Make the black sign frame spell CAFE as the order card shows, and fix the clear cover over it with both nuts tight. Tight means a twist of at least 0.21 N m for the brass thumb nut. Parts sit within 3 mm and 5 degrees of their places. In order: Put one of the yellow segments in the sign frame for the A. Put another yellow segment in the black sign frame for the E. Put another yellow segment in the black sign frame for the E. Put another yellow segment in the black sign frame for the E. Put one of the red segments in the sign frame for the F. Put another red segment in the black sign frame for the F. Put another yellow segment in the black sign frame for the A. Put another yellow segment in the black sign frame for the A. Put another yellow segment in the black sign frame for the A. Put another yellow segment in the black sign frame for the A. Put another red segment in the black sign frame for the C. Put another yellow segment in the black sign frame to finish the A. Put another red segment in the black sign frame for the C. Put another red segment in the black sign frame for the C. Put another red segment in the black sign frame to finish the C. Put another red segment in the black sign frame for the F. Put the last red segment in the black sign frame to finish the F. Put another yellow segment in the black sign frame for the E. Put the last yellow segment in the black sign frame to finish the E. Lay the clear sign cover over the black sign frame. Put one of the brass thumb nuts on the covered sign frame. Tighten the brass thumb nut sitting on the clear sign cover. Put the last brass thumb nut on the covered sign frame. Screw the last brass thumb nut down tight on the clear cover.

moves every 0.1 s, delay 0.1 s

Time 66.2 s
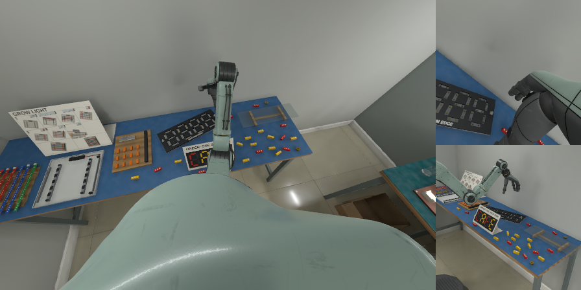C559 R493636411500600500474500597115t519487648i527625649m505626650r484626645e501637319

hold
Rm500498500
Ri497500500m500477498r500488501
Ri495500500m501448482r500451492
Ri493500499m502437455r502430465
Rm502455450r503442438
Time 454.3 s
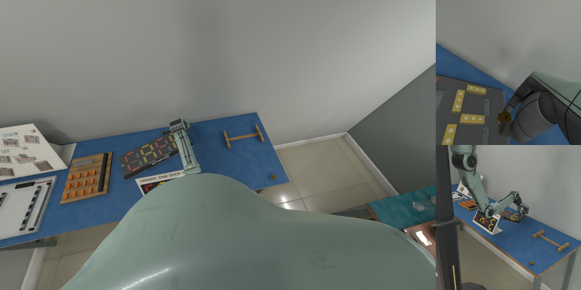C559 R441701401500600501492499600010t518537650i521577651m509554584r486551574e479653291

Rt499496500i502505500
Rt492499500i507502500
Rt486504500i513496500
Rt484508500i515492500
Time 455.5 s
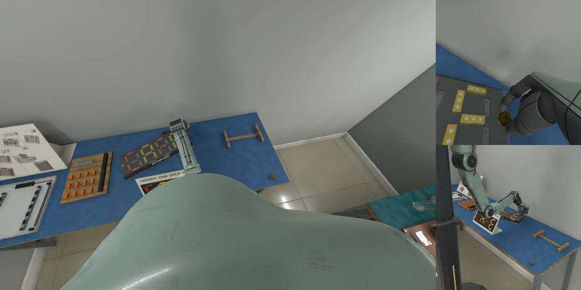C559 R441701401500600501492499600000t504543649i534570651m509554584r486551574e479653291

Rt511504499i493496498
Rt512505498i493496497
Rt513506498i494494498
Rt512508498i495493498
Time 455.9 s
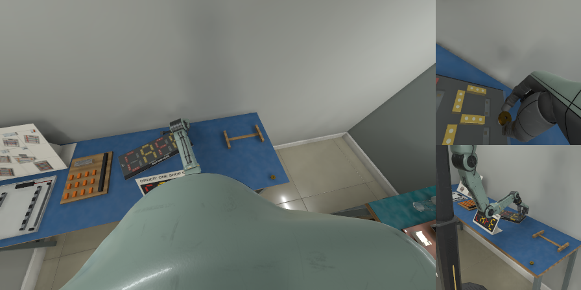C559 R441701401500600501492499600008t511538649i526576651m509554584r486551574e479653291

hold
Rt504499500i497501500
Rt502496500i499504500
Rt501496499i500505499
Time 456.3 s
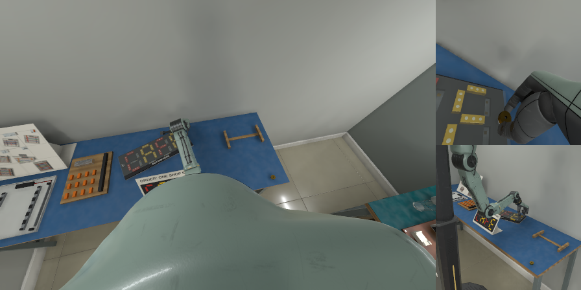C559 R441701401500600501492499600012t518535650i521578651m509554584r486551574e479653291

Rt495498499i504503499
R500500500t488502500i511499500
Rt484507500i515494500
Rt486509500i513491500
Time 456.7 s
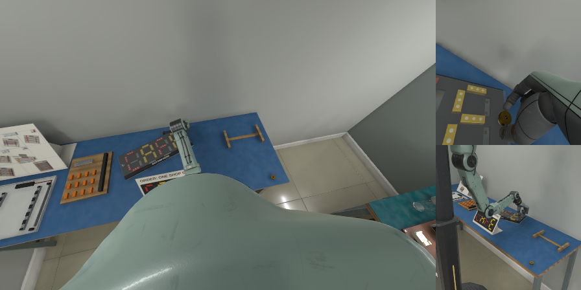C559 R441701401500600501492499600015t510534649i529581650m509554584r486551574e479653291

Rt494509500i505491500
Rt503509500i498491499
Rt508510499i494491498
Rt509507500
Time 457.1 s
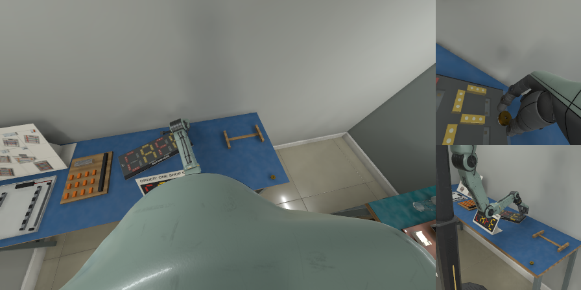C559 R441701401500600501492499600000t503544649i536570650m509554584r486551574e479653291

Rt508505500
Rt508504499i496495498
Rt510504499i495496498
Rt511504499i494496498
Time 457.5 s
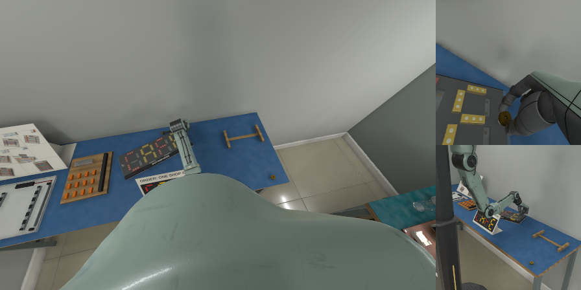C559 R441701401500600501492499600002t506542649i533572650m509554584r486551574e479653291

Rt512505499i493496498
Rt512506498i493495498
Rt512507498i494494498
Rt511509498i495492498
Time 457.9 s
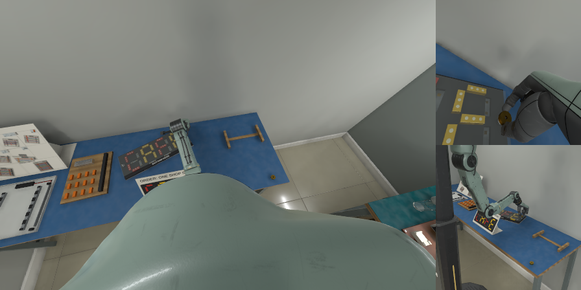C559 R441701401500600501492499600009t513537649i525577651m509554584r486551574e479653291

Rt505500500i496500500
Rt502498499i498503499
Rt501496499i500504499
Rt498497500i503503500
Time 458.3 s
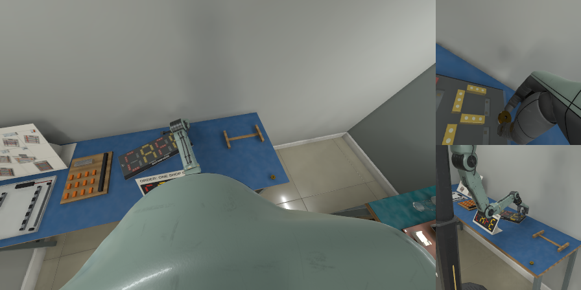C559 R441701401500600501492499600014t519534649i521580650m509554584r486551574e479653291

Rt492500500i509500500
Rt485505500i514495500
Rt484509500i514492500
Rt491509500i508492500
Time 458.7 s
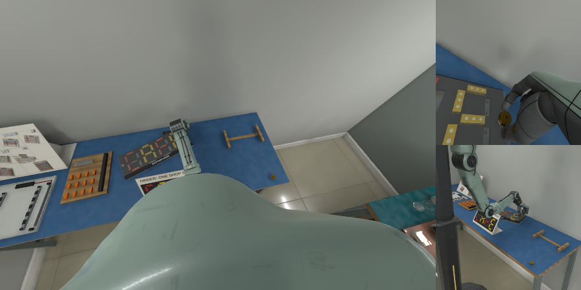C559 R441701401500600501492499600010t504536649i535577650m509554584r486551574e479653291

Rt500509499i501492499
Rt507510499i496491498
Rt508509499i495491498
Rt508505500i496495499
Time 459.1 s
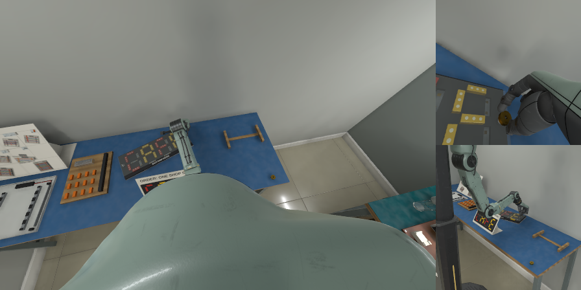C559 R441701401500600500492500600000t503544649i536570650m509554584r486551574e479653291

Rt508504500i495495499
Rt509504500i495496498
Rt510504499i494496498
Rt511505498i494496497
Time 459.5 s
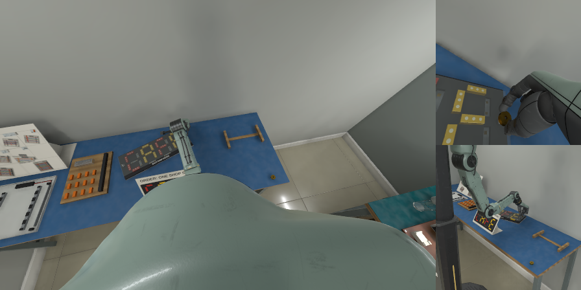C559 R441701401500600501492499600003t507541649i532573651m509554584r486551574e479653291

Rt511505498i493495498
Rt511506498i493494498
Rt510508498i494493498
Rt508509498
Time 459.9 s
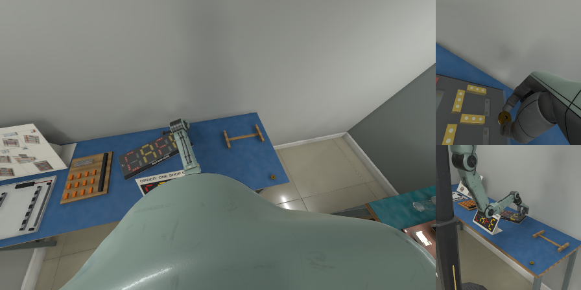C559 R441701401500600501492499600009t515537649i523576651m509554584r486551574e479653291

Rt503498500i498502500
Rt502496500i500505500
Rt500496500i501505500
Rt494498500i506502500
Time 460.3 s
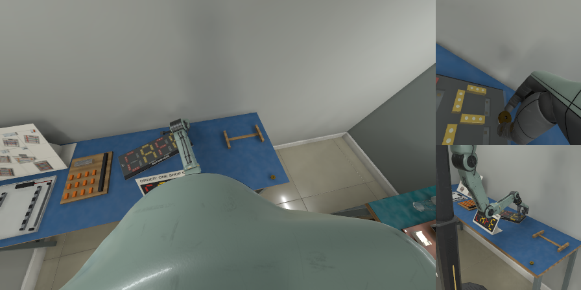C559 R441701401500600501492499600014t519534649i521580651m509554584r486551574e479653291

Rt487503500i512498500
Rt484507500i515493500
Rt488509499i511491499
Rt496509499i504492499
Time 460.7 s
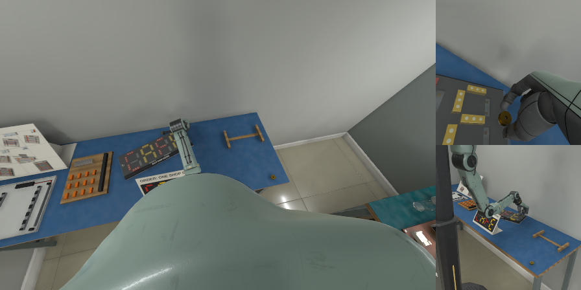C559 R441701401500600501492499600010t503537650i536577651m509554584r486551574e479653291

Rt504510499i498492499
Rt508510500i495491499
Rt508505500i495494499
Rt508504500
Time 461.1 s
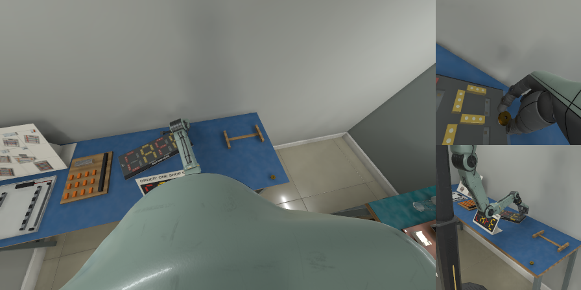C559 R441701401500600501493499600000t504544649i535570651m509554584r486551574e479653291

Rt509504499i496496498
Rt510504499i495496498
Rt511504499i494496498
Rt512505499i493496498
